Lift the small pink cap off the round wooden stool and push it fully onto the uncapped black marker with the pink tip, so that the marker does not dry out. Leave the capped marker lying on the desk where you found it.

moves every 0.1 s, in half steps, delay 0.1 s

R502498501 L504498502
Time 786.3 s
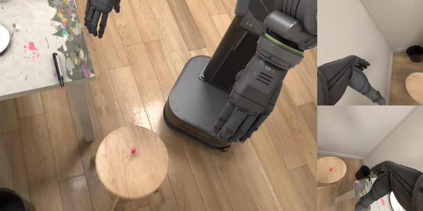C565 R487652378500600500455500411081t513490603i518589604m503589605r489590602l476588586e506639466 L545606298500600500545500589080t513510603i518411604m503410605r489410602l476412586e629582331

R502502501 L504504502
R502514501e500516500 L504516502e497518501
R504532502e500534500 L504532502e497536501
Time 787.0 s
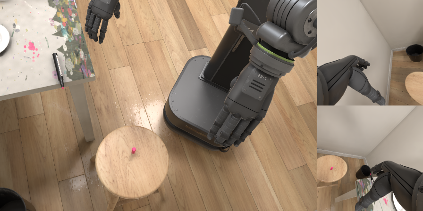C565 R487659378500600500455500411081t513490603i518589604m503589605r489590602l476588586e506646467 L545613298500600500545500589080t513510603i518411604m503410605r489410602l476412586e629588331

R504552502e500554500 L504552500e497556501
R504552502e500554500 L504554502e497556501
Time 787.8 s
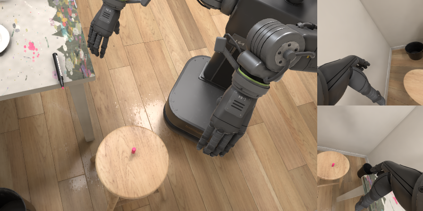C565 R487676378500600500455500410081t513490603i518589604m503589605r489590602l476588586e506663467 L545630298500600500545500589080t513510603i518411604m503410605r489410602l476412586e629605331

hold
hold
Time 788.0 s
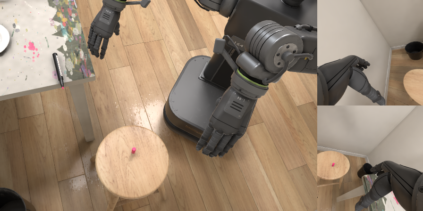C565 R487676378500600500455500410081t513490603i518589604m503589605r489590602l476588586e506664466 L545631298500600500545500589080t513510603i518411604m503410605r489410602l476412586e629606331

R496500500500504500500t500503501i500497501m500497500r500497500l500498501 L497518503500504500500t500497501i500503501m500503500r500503500l500502501
R488500497500508500500t500508501i500491501m500491500r500491500l500494503 L491538507500506500500t500492501i500509501m500509500r500509500l500506503
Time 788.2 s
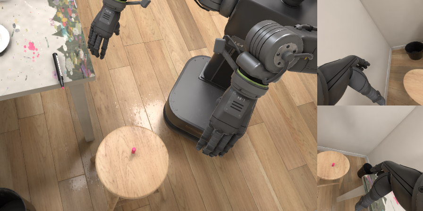C565 R487676378500600500455500410081t513490603i518589604m503589605r489590602l476588586e506664466 L545631298500600500545500589080t513510603i518411604m503410605r489410602l476412586e629606331

R477502492500514500500t500512501i500488501m500488500r500488500l500492504 L481572514500512500500t500488501i500512501m500512500r500512500l500508504
R468502488500520500500t500512500i500488500m500488500r500488500 L474598519500518500500t500488500i500512500m500512500r500512500
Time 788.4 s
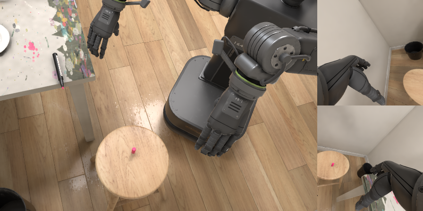C565 R487676378500600500454500411080t513493604i518585605m503586605r490586602l476585587e506664466 L544633298500600500546500589080t513507604i518415605m503414605r490414602l476415587e629607330

R462502486499522502500t500511500i500490500m500488500r500488500l501494503 L470618524499522502500t500489500i500511500m500512500r500512500l501506503e499530471
R458502486499526502500t500511500i500489500m500488500r500489500l501491502 L467626527499524502500t500489500i500511500m500512500r500512500l501509502e492534473
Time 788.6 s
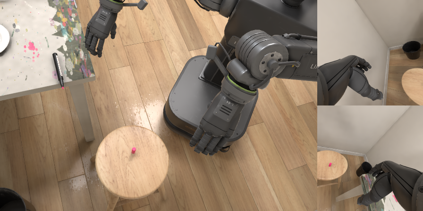C565 R484677377501600500450500413063t513502605i518576606m503577605r490577602l476580590e505663465 L542640299501600500550500587063t513498605i518424606m503423605r490422602l476420590e629609328

R458502486499526502500t500507500i500497500m500498500r500494500l500491502 L467630527502524501500t500494500i500502500m500502500r500506500l500509502
R458502486499526502500t501521497i500490499m500495499r500496500l500492500 L467630527502524501500t501479497i500509499m500505499r500505500l500509500e480558465
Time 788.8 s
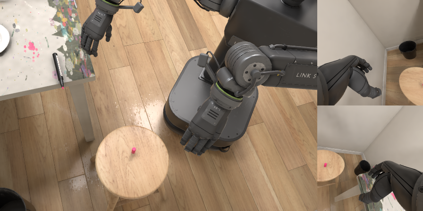C565 R481677376500600500444500417049t513508605i518570606m503570605r490570602l477576591e504663464 L539650301500600499555500583049t513492605i518431606m503430605r490430602l477424591e629611326

R458502486499526502500t500502500i500498500m500497500l499500499 L467632527502524501500t500498500i500503500m500504500l499500499e476576459
R456502485499526502500t501510498i500492499m500494499l500499498 L467632527500524500500t500491498i500507499m500505499l499502498e473596456
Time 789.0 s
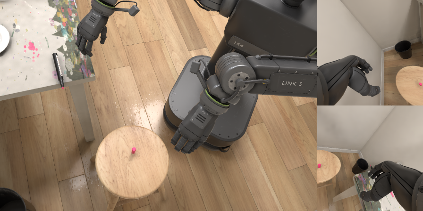C565 R477677375500600500438500421040t513515604i518567605m503569605r490568602l477569593e503661462 L536660303500600500560500580041t513486604i518433605m503431605r490433602l477432593e627615324

R456502485500526500500t500493501i500502500m500499500 L466630529499524502500t499506501i500499500m500502500e470614454
R457502484500526500500 L464630528499524502500e470628459
